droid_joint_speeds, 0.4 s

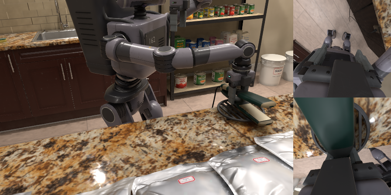R joints 89 14 -81 49 -97 96 -101, 592 -159 44, 0 0 -100, -71 -71 0, 41. L joints 121 1 -68 87 -58 110 -81, 278 -30 293, 0 0 -100, 0 -100 0, 94. Torso joints 359. Camera 711 -1080 506, -45 77 -45, 87 49 -4

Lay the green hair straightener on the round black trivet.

[-0.03, 0.01, -0.02, 0.01, -0.04, -0.06, 0.00, 0.65, 0.00, 0.00, 0.00, 0.00, 0.00, 0.00, 0.00, 0.00, 0.000]
